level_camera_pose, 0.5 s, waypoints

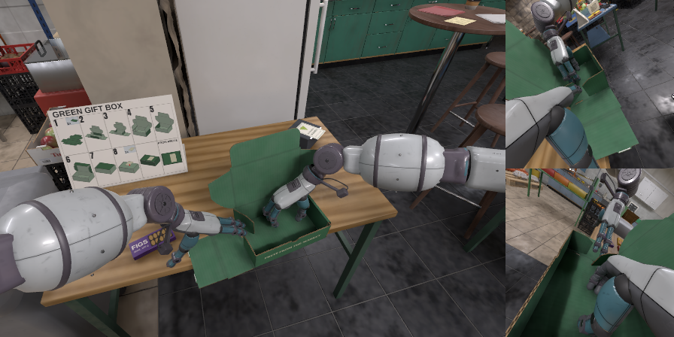R 100 702 513, -1 100 0, -98 -1 -19, 56, tips 22 19 153, 30 95 154, 6 96 154. L -149 684 394, -11 99 -6, -85 -13 -50, 119, tips 24 37 141, 38 -177 119, 6 -189 126. Base. Camera 1505, -1 68 73, 100 1 0
R525675378499600500402499481056t500500500i500500500m500500500 L463671348489599494415487450119t500500500i500500500m500500500 B500500500

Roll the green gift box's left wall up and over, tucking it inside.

R526680378498600499402498480055t498502501i500501500 L470672355485598491415482450119t499501499m499499499
